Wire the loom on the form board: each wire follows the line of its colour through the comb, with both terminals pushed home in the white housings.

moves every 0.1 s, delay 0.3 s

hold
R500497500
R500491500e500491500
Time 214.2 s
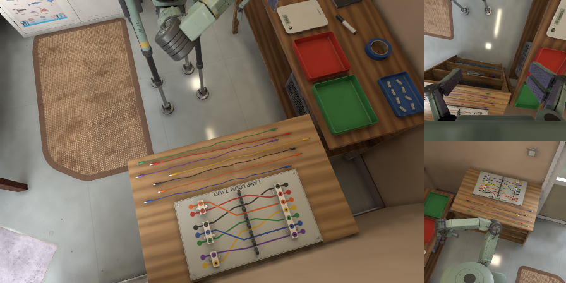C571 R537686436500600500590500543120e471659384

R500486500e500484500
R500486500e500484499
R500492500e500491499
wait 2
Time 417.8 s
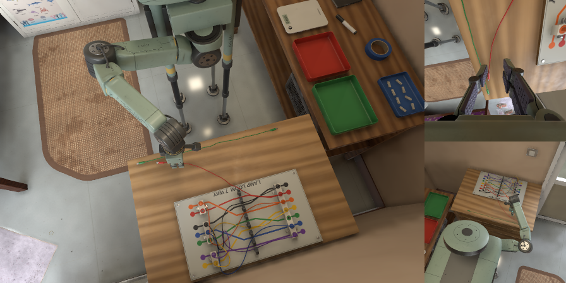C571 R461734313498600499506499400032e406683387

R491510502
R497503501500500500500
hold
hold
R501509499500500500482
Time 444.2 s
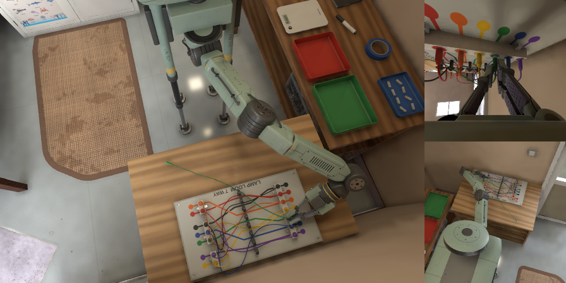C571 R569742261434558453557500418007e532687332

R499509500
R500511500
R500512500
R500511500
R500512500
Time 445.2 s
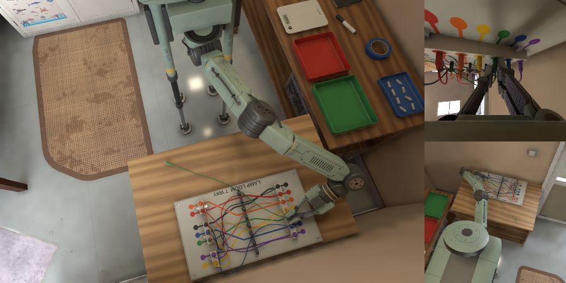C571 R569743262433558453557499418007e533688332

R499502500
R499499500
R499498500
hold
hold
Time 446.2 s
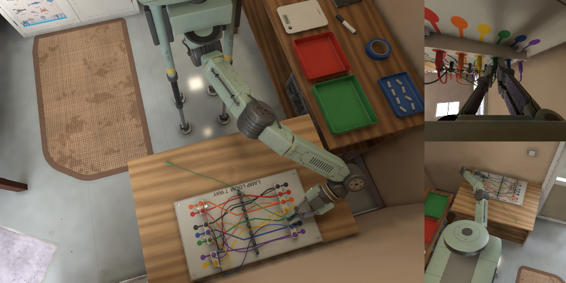C571 R569743262434559454558500418007e532687332

R500500500500500500506
hold
hold
R501497501
R505490504
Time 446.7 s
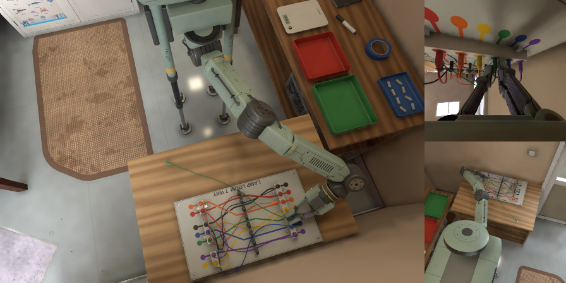C571 R569743262434559454557500418013e532687332

R508484506
R510482507
R509485507
R505492504
hold
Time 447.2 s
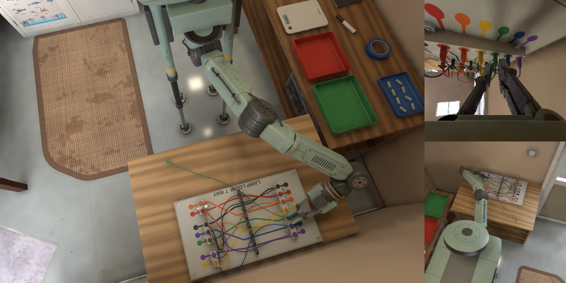C571 R572738263434559454557500418014e534685334

hold
hold
R495487502500504496500
R488474505501508492518
R477470510502510489500
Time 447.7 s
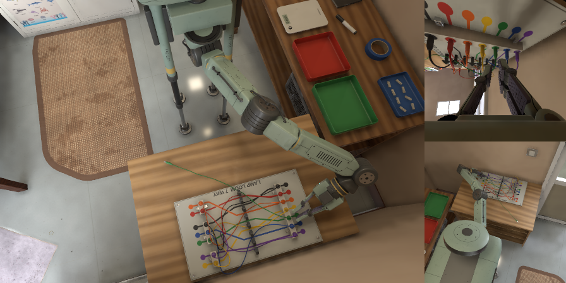C571 R573735265434559454557500418014e535684334

R469477514502511487500
R459486516502512487500
R453495520502512487500
R451502521503512488500
R450505521503512489500
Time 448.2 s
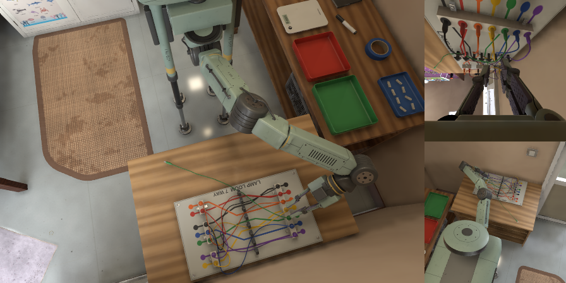C571 R562723270439571465543492410030e515671330

R450506521503511489500
R450506521502511488500
R449506521502512488500
R451506521503511488500
R451506521503511488500e434512516
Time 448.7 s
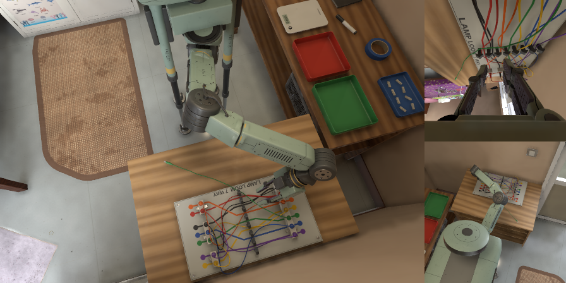C571 R536725281451584478522488403032e480662331

R451505521503511489500e435519519
R450505521503511489500
R450505521502511488500
R451505521502511488500
R451506520503511489500
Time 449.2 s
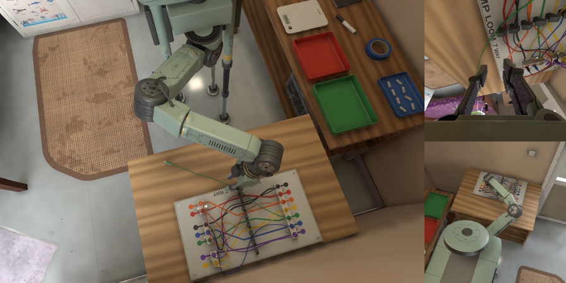C571 R512727291466593489502488401032e452665338

R451506520503511489500
R451506521502510489500
R452509520502509490500
R454514519502508491500e470515548
R458521517502506494500e477514542
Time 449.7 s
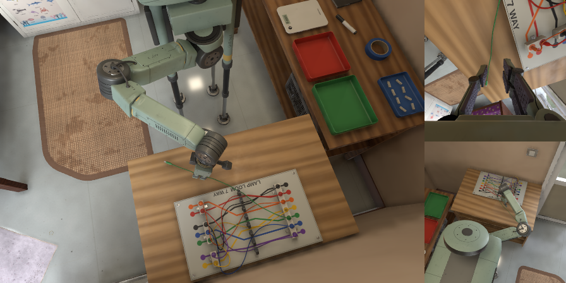C571 R482730304488599497478495403032e418674366

R464526514501503497500e483516533
R475524510
R484519507
R492509503
R497503501
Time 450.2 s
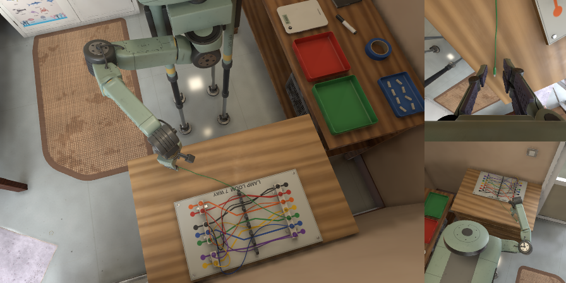C571 R460740313500600500467500406032e406683386

hold
R500500500500501500500
hold
hold
R501509500500500500482
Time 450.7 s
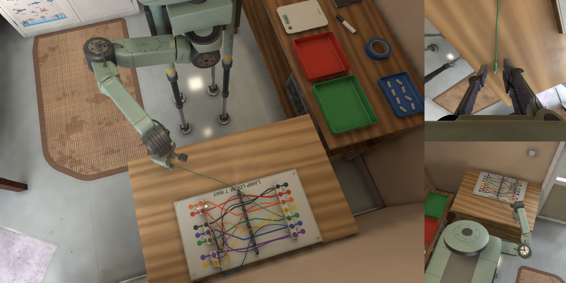C571 R457744314500600500467500406032e405684388

R501518499500501500500
R500520499
R500517500500501500500
R500514500
R500513500
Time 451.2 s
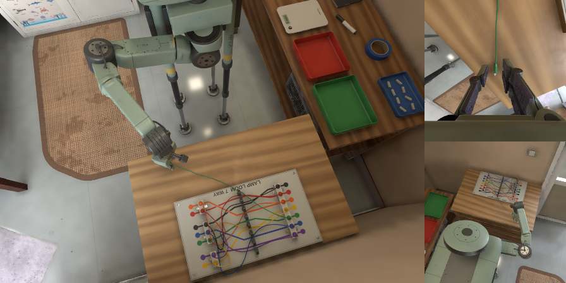C571 R457749314500600500465500406022e405687388

hold
R500503500
R500500500
R500500500500500500486
hold
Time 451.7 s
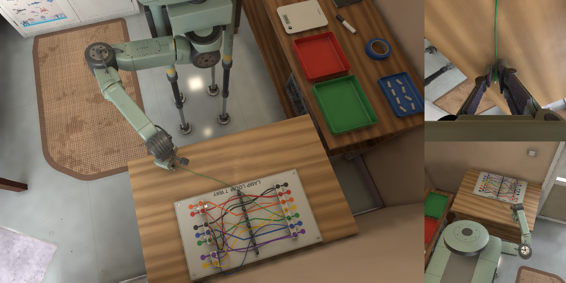C571 R457755314500600500465500406014e404689387

hold
hold
hold
hold
hold
hold
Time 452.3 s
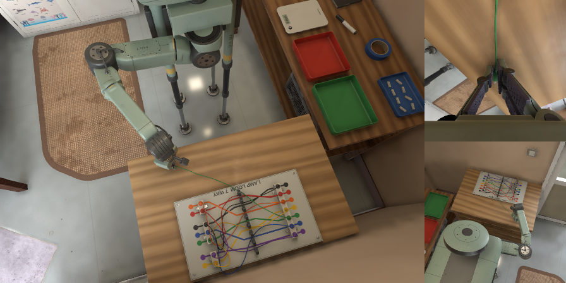C571 R457755314500600500465500406008e404689387

hold
hold
R503490499
R507479499500500499500
R517474503499499496500
R527474507498498493500
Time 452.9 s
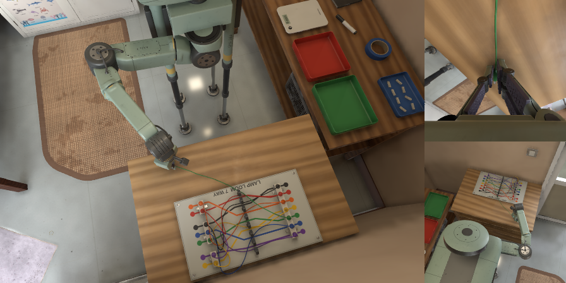C571 R457755314500600500465500406007e404689387

R536473511498497490500
R542471514498496487500
R541469515497496485500
R538464515497496484500
R530458514497495483500
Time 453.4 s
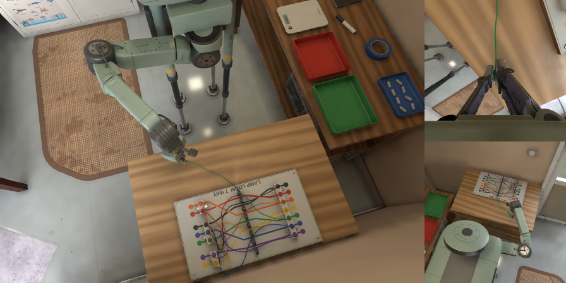C571 R473739318514599497469501405007e405686388

R520454512497495483500
R510449511497495483500
R501447509497495483500
R496446508497495483500
R494446508497495483500
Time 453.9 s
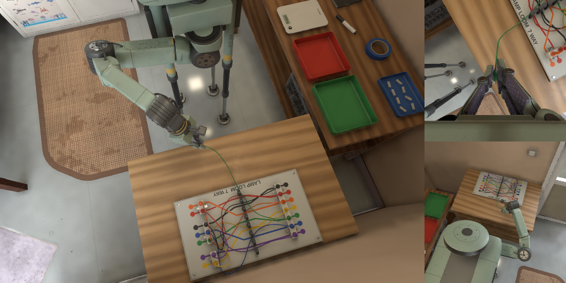C571 R487718325540592493477503403007e403689391

R494446508497495483500
R494447506497496484500
R490448499497496485500e501501494
R484453490497496486500e502501489
R477470475498497490500e504500482
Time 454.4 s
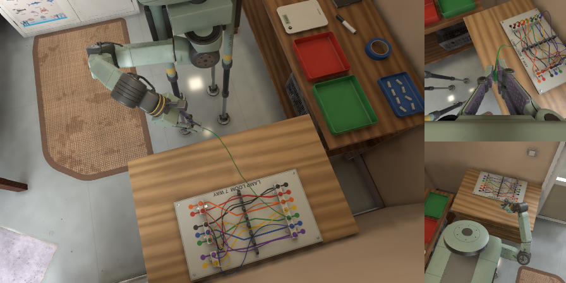C571 R485689329566575492486502401007e402695395

R472486461499498494500e506498477
R472496453
R474501452
R476502450
R479502448
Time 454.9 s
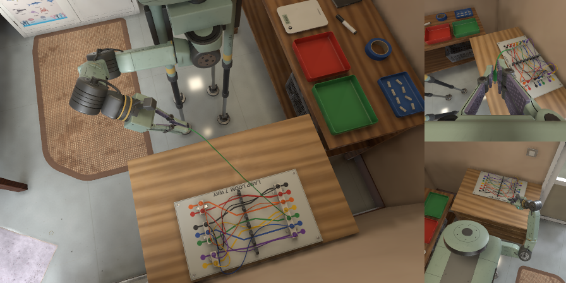C571 R474672318579561494492500400007e404695387

R483502447500502501500
R486503447500504501500
R489503445500507501500
R494504445499509501500
R498504448499510501500
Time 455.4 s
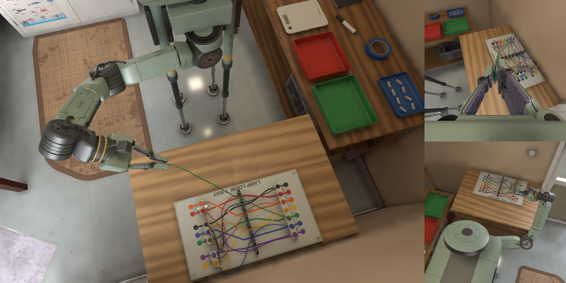C571 R462672288579561493491501400007e414688366

R503506455499510501500
R511510470500508500500
R517514483
R519514493
R517512497
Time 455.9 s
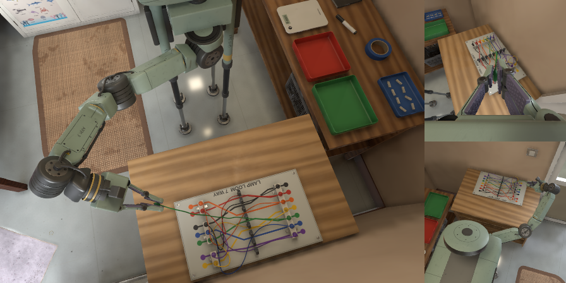C571 R463675265577561482476501403007e424683353

R510507499
R503503500
hold
hold
hold
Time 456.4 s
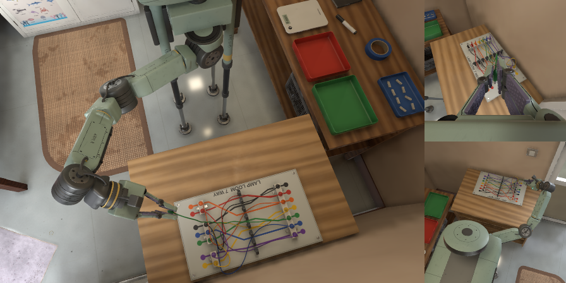C571 R470680263576562480475500403007e423687353

hold
hold
R503502509e492501509
R506505516
R511512514
R516519506
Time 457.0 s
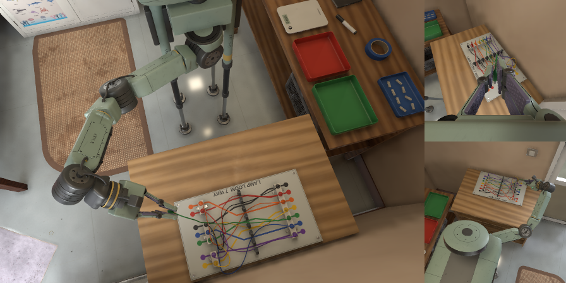C571 R470680263576561481475501403007e422687354

R520524497500498500500
R520522491500496500500
R521520485500493500500
R519517480500491500500
R516515480500491500500
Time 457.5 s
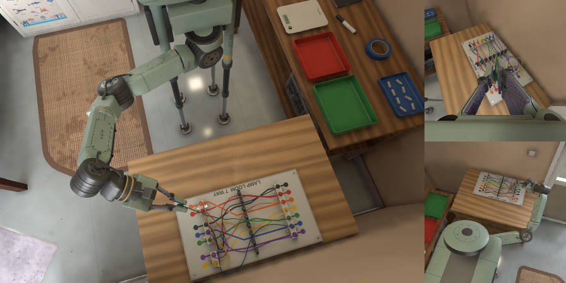C571 R477689266577562482477500403007e420694355

R513512484499493501500
R507505492499496501500
hold
hold
hold
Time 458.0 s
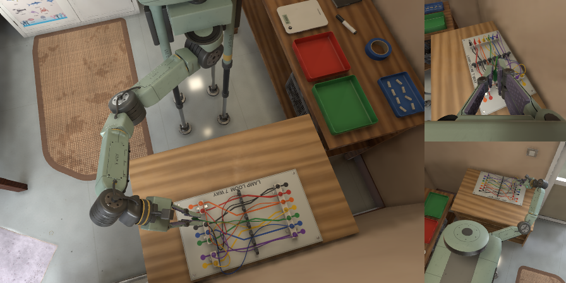C571 R486697257578562493491500400007e430695344

R503502490500503500500
R507503479500505500500
R513504469500508500500
R517506463500510500500
R525509461500509500500
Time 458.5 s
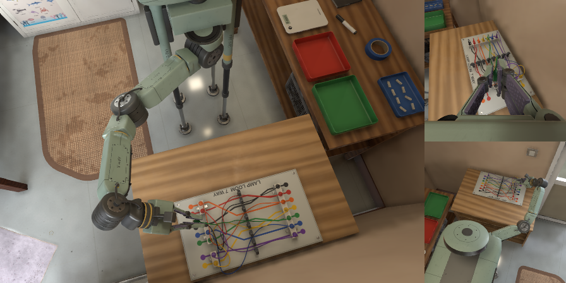C571 R487697254578562491489500401007e433694342

R531512464499507500500
R535518474499504499500
R532524484499500498500
R514534495499496495500
R492540504499492493500
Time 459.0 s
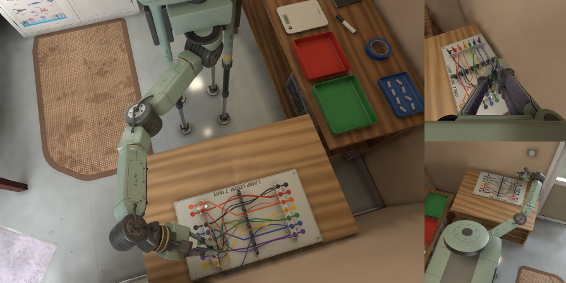C571 R500702236576562481476500403007e447694332

R480543511499490492500
R480541514499491493500
R487540515499494496500
R496538515500497498500
R498532510
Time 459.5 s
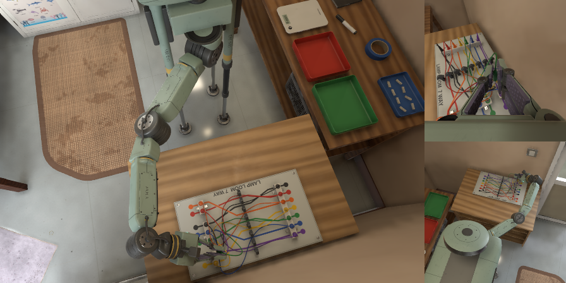C571 R501721236584553489487500401007e447708332

R497524505
R498516502
R500508500
hold
hold
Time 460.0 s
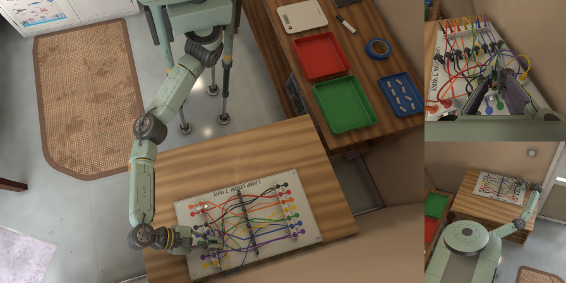C571 R498739242586550493491500400007e443719336

hold
R498500500
R496501500
R497502500
R499504500
R502504501
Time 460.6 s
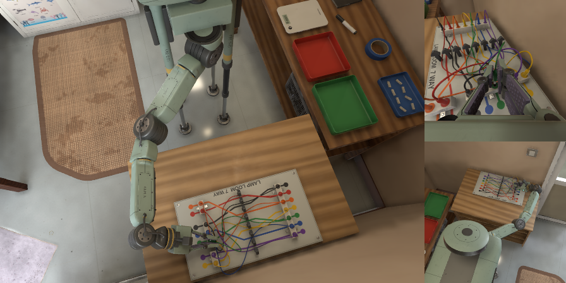C571 R498740242586550493491500400007e443719336

R504502501
R505500501
R505500502
R506500502
R506500502
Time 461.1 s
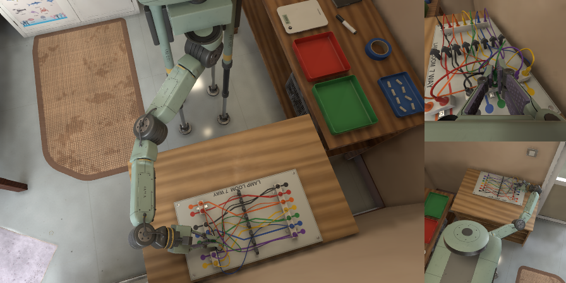C571 R498741242586550493491500400007e443720336

R503497501
R498495499
R494495497
R493497497
R495499498
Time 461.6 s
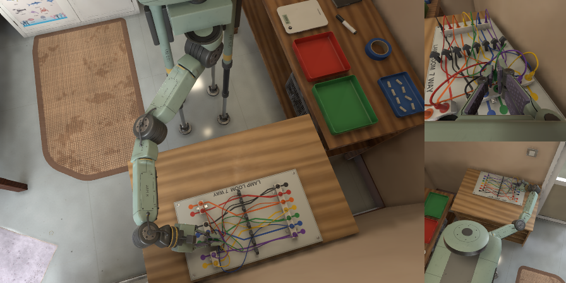C571 R500741243586550493491500400007e442721337

R498501499
hold
hold
hold
R500503500
